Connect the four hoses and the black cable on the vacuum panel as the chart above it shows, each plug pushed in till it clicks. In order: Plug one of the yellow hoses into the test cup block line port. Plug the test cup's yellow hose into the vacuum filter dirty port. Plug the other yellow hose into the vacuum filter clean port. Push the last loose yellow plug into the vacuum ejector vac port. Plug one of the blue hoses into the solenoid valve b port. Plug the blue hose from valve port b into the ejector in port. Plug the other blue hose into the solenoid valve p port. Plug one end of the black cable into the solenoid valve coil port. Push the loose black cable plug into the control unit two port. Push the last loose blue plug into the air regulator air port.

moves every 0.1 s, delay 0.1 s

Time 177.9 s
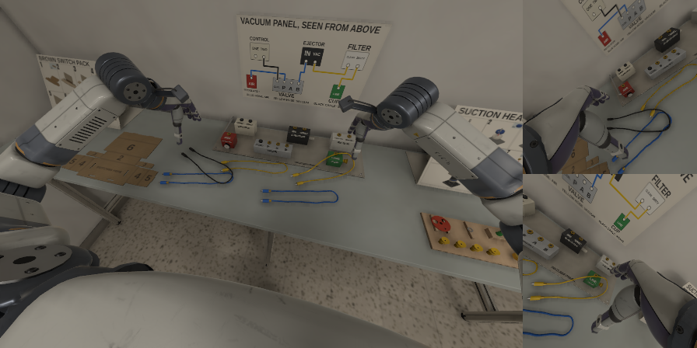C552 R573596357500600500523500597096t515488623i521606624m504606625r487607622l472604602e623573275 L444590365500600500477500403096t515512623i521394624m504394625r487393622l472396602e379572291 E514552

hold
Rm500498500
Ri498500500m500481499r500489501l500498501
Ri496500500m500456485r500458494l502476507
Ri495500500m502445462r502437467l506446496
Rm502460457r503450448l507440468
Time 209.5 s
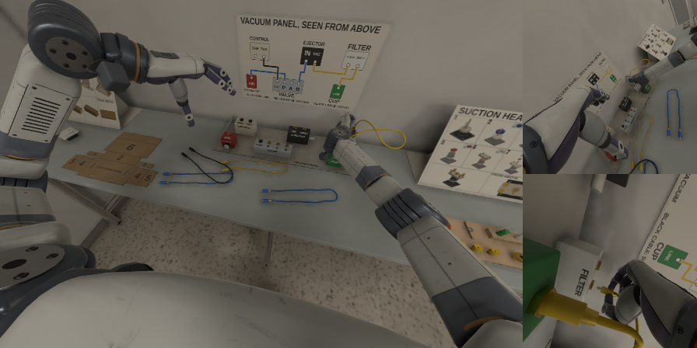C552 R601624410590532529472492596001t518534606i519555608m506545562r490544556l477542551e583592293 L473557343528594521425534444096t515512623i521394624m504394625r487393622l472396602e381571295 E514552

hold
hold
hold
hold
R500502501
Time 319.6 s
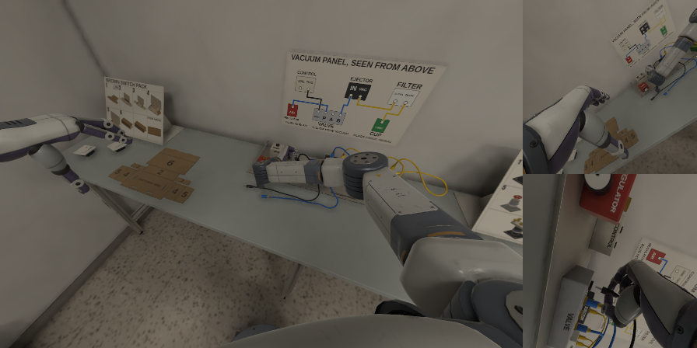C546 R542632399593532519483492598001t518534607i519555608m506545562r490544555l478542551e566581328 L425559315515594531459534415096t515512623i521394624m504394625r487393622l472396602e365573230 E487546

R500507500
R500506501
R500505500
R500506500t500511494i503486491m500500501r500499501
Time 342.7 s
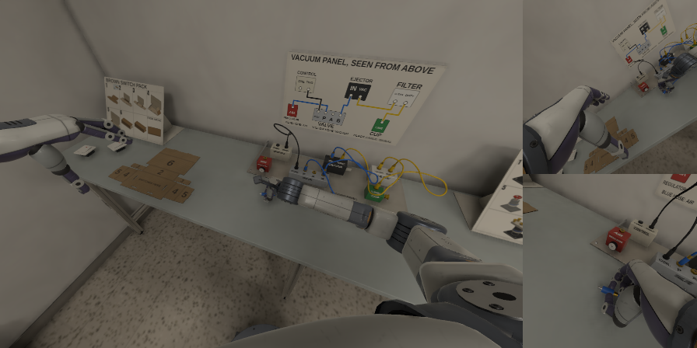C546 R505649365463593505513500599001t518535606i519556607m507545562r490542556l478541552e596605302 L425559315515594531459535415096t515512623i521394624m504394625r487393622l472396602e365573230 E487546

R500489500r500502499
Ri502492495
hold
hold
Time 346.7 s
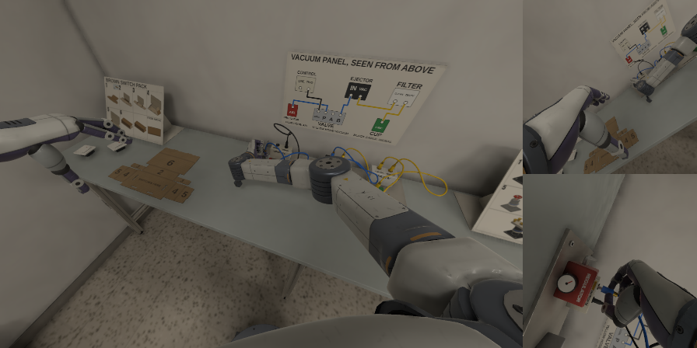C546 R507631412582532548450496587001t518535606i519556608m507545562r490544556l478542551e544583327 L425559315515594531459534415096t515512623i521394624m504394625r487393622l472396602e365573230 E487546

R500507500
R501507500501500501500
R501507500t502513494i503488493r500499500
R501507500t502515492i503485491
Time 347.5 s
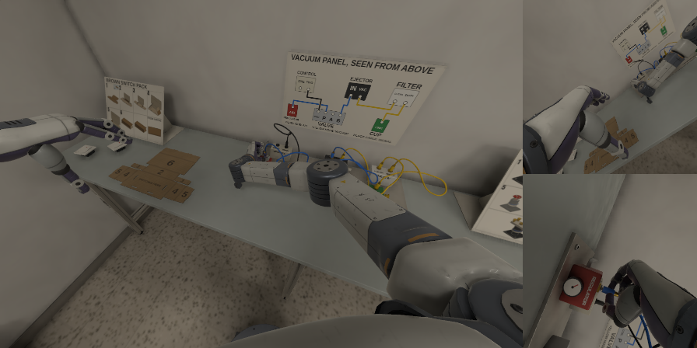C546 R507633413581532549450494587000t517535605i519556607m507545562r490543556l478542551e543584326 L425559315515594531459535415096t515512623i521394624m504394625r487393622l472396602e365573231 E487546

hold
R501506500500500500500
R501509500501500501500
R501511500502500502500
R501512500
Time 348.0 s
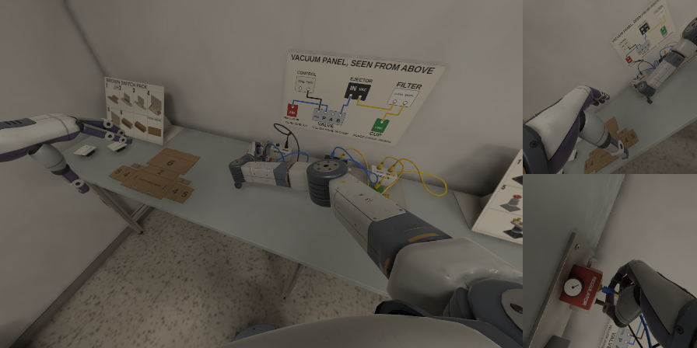C546 R507633413581532549450492586000t516536605i519556607m507545562r490543556l478542551e543585326 L425559315515594531459535415096t515512623i521394624m504394625r487393622l472396602e365573231 E487546

R501512500
R501512500
R501513500
hold
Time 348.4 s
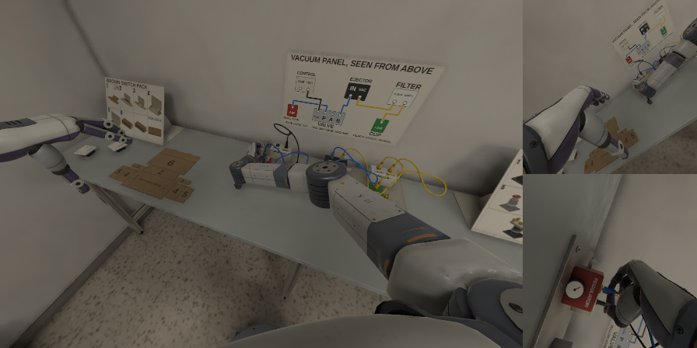C546 R507634413581532550451490586000t515536605i519556607m507545562r490543556l478542551e543586326 L425559315515594531459535416096t515512623i521394624m504394625r487393622l472396602e365573231 E487546

hold
R501510500
R501511500
R501512500
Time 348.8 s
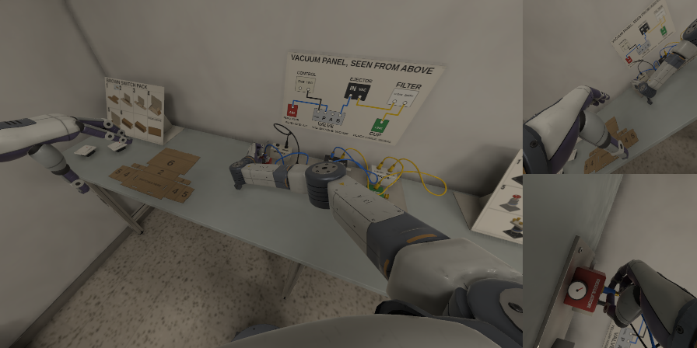C546 R507635413581532550451490586000t515536605i519556607m507545562r490543556l478542551e542586326 L425559315515594531459535416096t515512623i521394624m504394625r487393622l472396602e365573231 E487546

hold
hold
R501501501t503512494i503488493
R501499500t501500500i500499500
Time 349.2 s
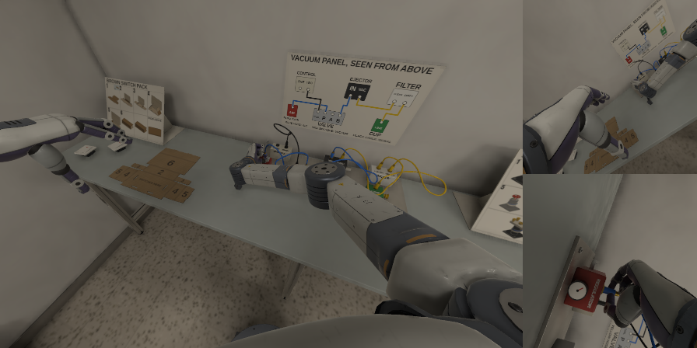C546 R507635413581532550451490586000t515536605i519557607m507545562r490543556l478542551e542586326 L425559315515594531459535416096t515512623i521394624m504394625r487393622l472396602e365573231 E487546

Rt500498500i500502500
Rt499496501i500504500
Rt499492500i499508500m500499503r500499502l500499501
R499500499t501492500i499509499m500499507r500497503l501498505
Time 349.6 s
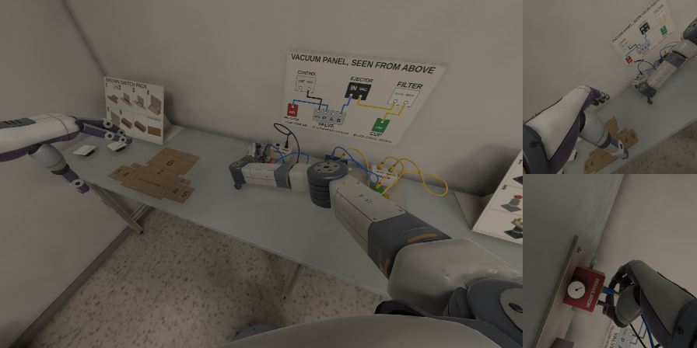C546 R507634412581533549450491586005t515532606i518560608m507545562r490543556l478542551e544585326 L425559315515594531459535415096t515512623i521394624m504394625r487393622l472396602e365573230 E487546

R493499496t502497500i499506500m500499508r500498506l501498505
R486498492i500501500m500500506r500499504l501498504
R477493486m500500505l500500504
R469487481r500500502
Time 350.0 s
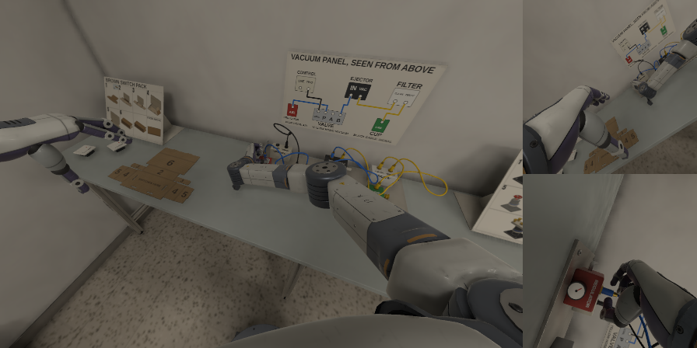C546 R505634411581533549450491586013t517527606i517567608m507543571r490540561l479539556e542586325 L425559315515594531459534415096t515512623i521394624m504394625r487393622l472396602e365573230 E487546

R466478478r500500502l500500503
R467472477r500500502
R471467475r500500502e489485503
R475466473r500500502e491483504
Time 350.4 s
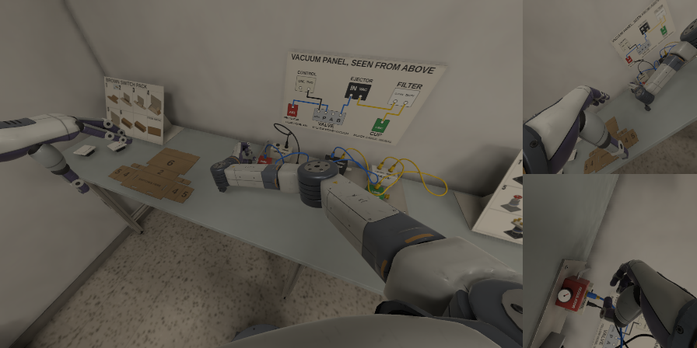C546 R490624401580533550450491586012t517528606i518566607m507543574r490540564l479539560e535582325 L425559315515594531459534415096t515512623i521394624m504394625r487393622l472396602e365573230 E487546

R479464472r500500502
R482464472
R486469477
R491478484
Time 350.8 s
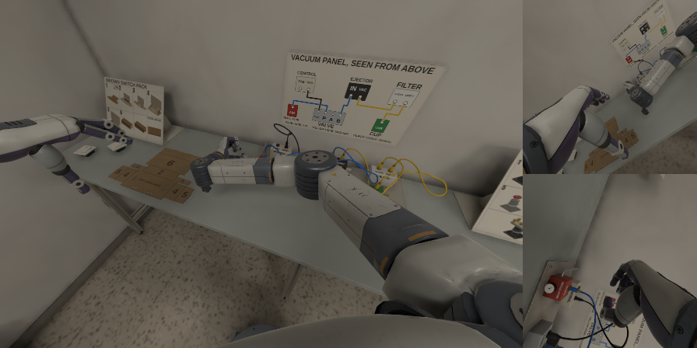C546 R482609389580533550450491586012t517528606i518566607m507543574r490540566l479539560e534576327 L425559315515594531459535415096t515512623i521394624m504394625r487393622l472396602e365573230 E487546

R496489491
hold
hold
hold
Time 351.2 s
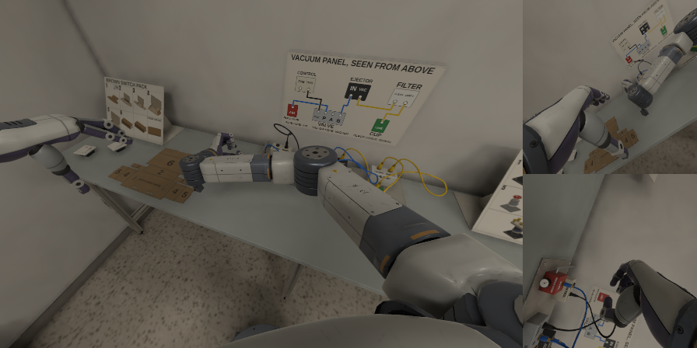C546 R480605386581532550450491586012t517528606i518566607m507543574r490540566l479539560e533575327 L425559315515594531459534415096t515512623i521394624m504394625r487393622l472396602e365573230 E487546

hold
hold
hold
hold
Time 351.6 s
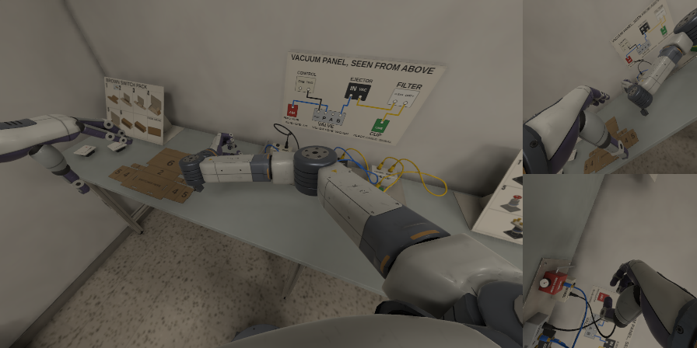C546 R480605386581532549450491586012t517528606i518566607m507543574r490540566l479539560e533575327 L425559315515594531459535415096t515512623i521394624m504394625r487393622l472396602e365573230 E487546

hold
hold
hold
hold
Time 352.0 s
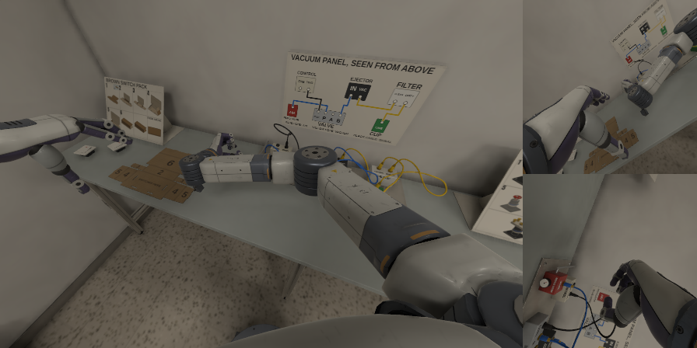C546 R480605386581532549450491586012t517528606i518566607m507543574r490540566l479539560e533575327 L425559315515594531459535415096t515512623i521394624m504394625r487393622l472396602e365573230 E487546

done
